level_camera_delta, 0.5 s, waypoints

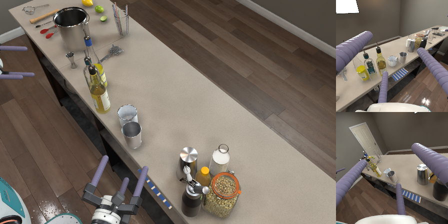R -122 752 357, 24 7 97, 88 -44 -19, 116. L -538 764 784, 100 9 5, 6 -19 -98, 116. Camera 1159, 0 80 60, 100 0 0

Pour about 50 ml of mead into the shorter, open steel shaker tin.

L532534492524505526500
